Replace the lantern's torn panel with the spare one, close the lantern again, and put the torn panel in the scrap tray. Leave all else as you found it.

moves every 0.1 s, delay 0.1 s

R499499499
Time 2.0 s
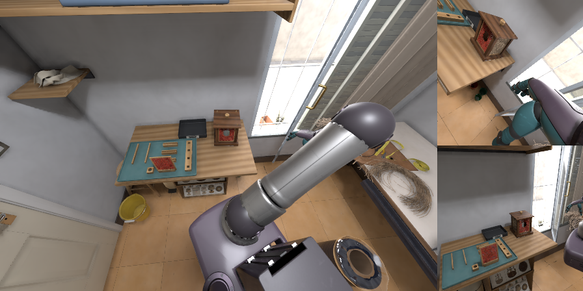C552 R607658381500600500453500588096t515488623i521606624m504606625r487607622l472604602e574551311

hold
Ri501500500r500489501l500498501
Ri502500500m501500500r500458494l502476507
Rm502500500r502436467l506446496
Rr503448447l507438468
Ri501500500r502475456l504461454
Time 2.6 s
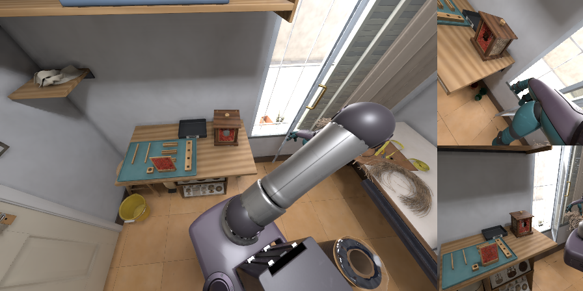C552 R607658381500600500453500588096t515488623i523605624m505606625r488564614l474578609e574551311

Rl502488462
hold
Rt500501500i500499500m500499500r500501495l501501494
R495498502500501500500t500512501i500485501m500488500l500500498
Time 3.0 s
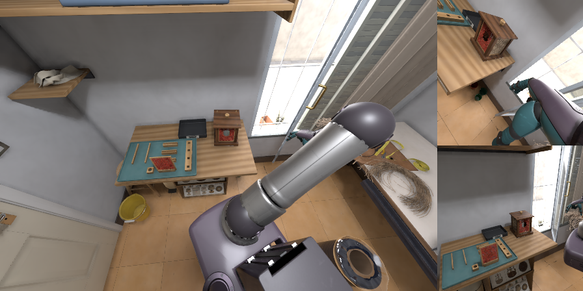C552 R607658381500600500453500588096t515488623i524605624m506606625r490539571l479539561e574551311

R489496506500502500500i500485501
R479493513500503500500t500515501i500487500m500488500
R470490519500504500500t500511500i500496500m500488500
R462486525500506500500t500507500i500495500m500495500
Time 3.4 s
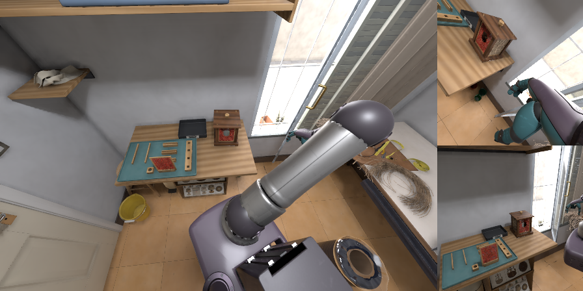C552 R604657383500600500455500589077t515500624i524590625m506594625r490540567l478539560e572550312

R457483529500507500500t500504500m501495500
R453481531500508499500t500504500i500498500m500499500
R451481531500508500500t500510500i500496500m500496500r500500498l501500498
R450481530501508500500t500503500i500498500m500498500r500500499l501500500
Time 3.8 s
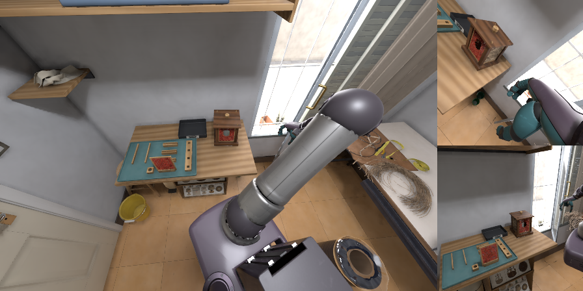C552 R591652392500600500462500593063t515508624i524586625m506587625r490540566l478539560e563545314

R451482530501508500500t500498500i501500500
R452483531500508500500i500502500r500500501l500500501
R452485532500508500500
R452488534500508500500
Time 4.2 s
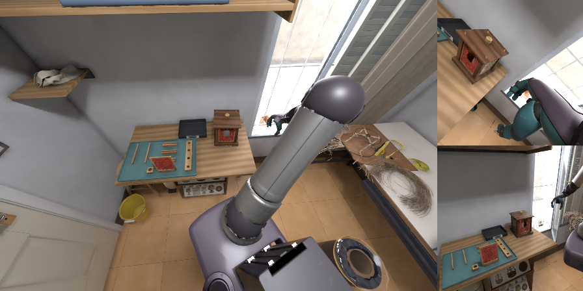C552 R574646403500600500471500596060t515510624i524585625m506585625r490540566l479539559e553540317

R453490535501508500500
R453493536500507500500
R454495536500507499500
R454498537500506499500
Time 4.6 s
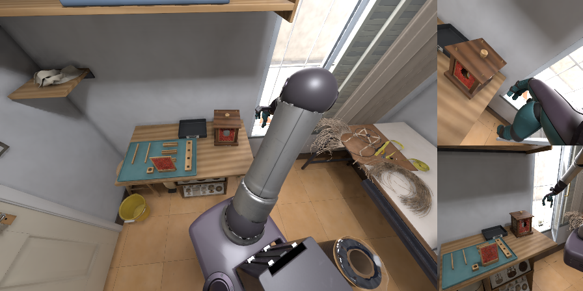C552 R556643417499600499482500598061t515509624i524586625m506585625r490540566l479539560e539539324

R454500538501506500500
R455502539501506500500
R455503539501506500500
R456502539500506499500
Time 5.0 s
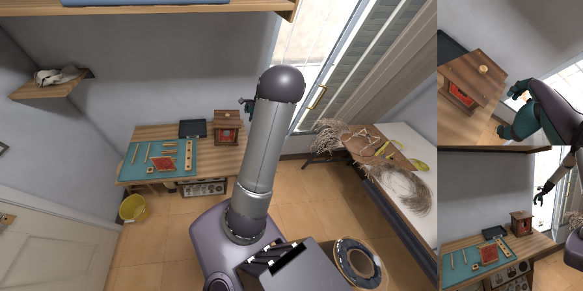C552 R542643429500600500488500599061t515509624i524586625m506585625r490540566l479539560e531542331

R456502539500506500500
R457502537500506500500
R460502534501506500500
R466502529501505500500
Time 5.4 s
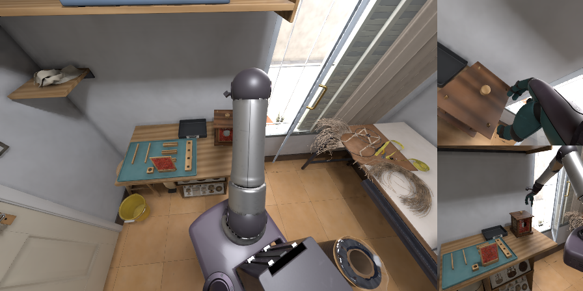C552 R530649438500600499496501600061t515509624i524586625m506585625r490540566l479539560e520553335

R474501522501504500500
R483501514
hold
hold
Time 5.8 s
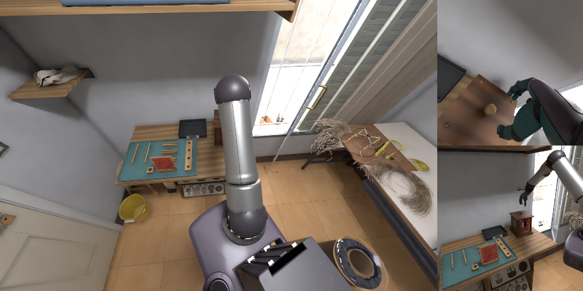C552 R519650447500600500501500600061t515509624i524586625m506585625r490540566l479539560e510560340

hold
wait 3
R501499498
hold
hold
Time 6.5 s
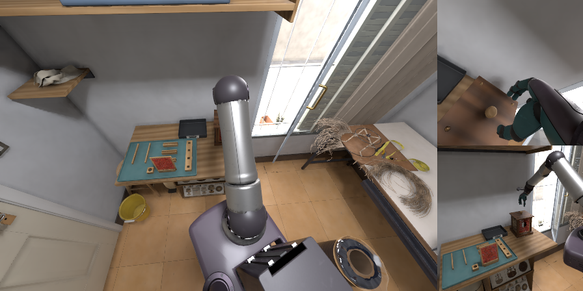C552 R519650447500600500501500600061t515509624i524586625m506585625r490540566l479539560e510560340

hold
R500502499t500504500i500495500m500495500
R498506500
R497512500t500501500i500499500m500499500
R496517501t500508500i500497500m500497500r500500499l500500499
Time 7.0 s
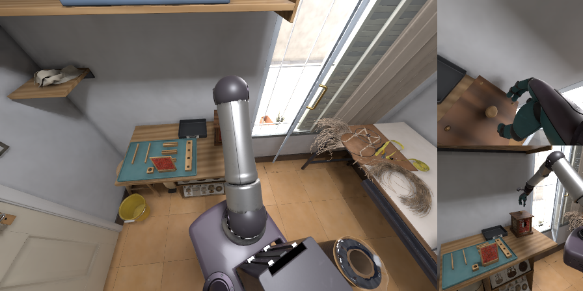C552 R519651447500600500501500600054t515512624i523581625m506581625r490540566l479539560e510560341

R495521501500499499500t499500500i500499500m500499500r500501500l501500500e494512508
R495523501t500506500i500496500m500496500r500500499l500500499
R496524501t500498500i501500500m500501500r500500501l500500501
R498524500i501500500m500501500
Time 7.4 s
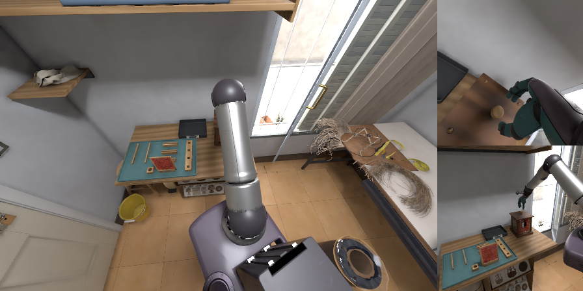C552 R517658448501600500501500600049t515515624i524579625m506579625r490540566l479539559e509563343

R499523500i500501500
R499521499
R499517499r500500499
R500512499
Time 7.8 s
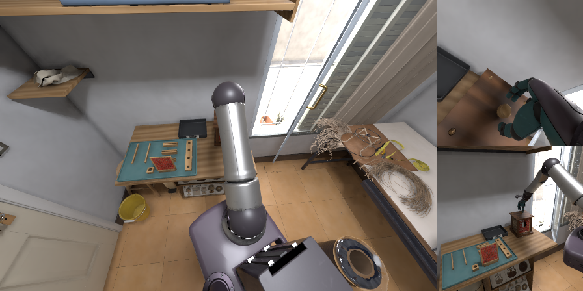C552 R516666448501600500501500600052t515513624i524580625m506580625r490540567l478539560e509567346

R501506499
R501502499
hold
hold
hold
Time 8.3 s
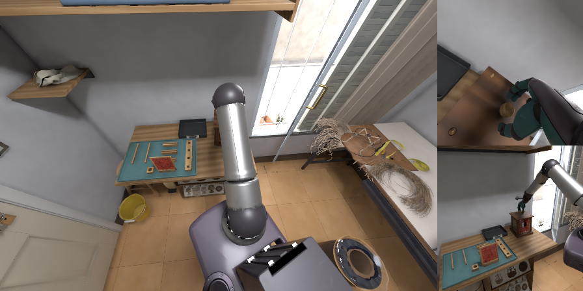C552 R516669448501600500501500600052t515513624i524580625m506580625r490540566l478539560e509569347

hold
R499499499
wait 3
R501499498t500505500i500495500m500495500
R502499498
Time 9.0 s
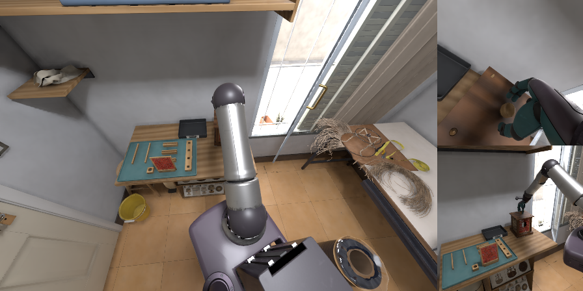C552 R516669448501600500501500600052t515513624i524580625m506580625r490540566l478539560e509569347

Rt500505500i500495500m500495500
Rt500504500i500495500m500495500
Rt500504500i500495500m500495500
Rt500504500i500495500m500495500
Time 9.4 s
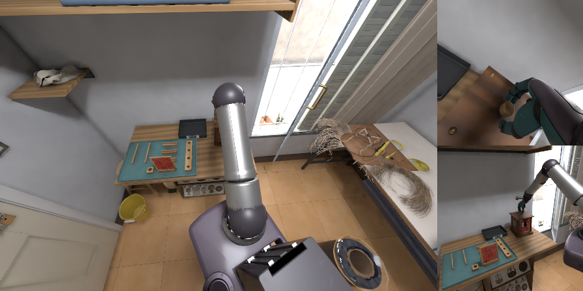C552 R517669448501600500501500600041t515519624i524574625m506574625r490540566l478539560e509568347

Rt500504500i500495500m500495500
Rt500504500i500495500m500495500
Rt500505500i500495500m500495500
Rt500505500i500494500m500494500
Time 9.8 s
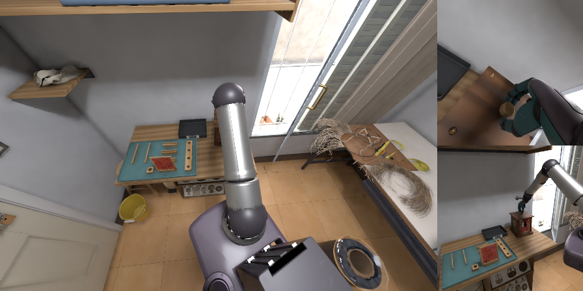C552 R517669448501600500501500600030t515523625i524568626m506568626r490540566l478539560e509568347

Rt500505500i500494500m500500499
Rt500506499i499497499m500497499l501500499
Rt501517495i499493497m500492496r500501498l501500497
Rt502525491i498488495m499487495r500500497
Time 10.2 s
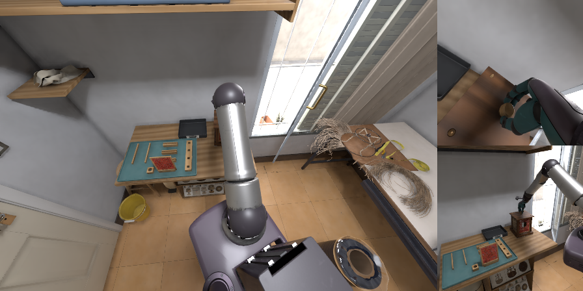C552 R517669448501600500501500600025t515526625i524565626m506566625r490540566l479539560e509568347

Rt502519494i498490497m500490496r500500497
Ri498490497r500500497l501500497
Rr500500497
Rr500500497
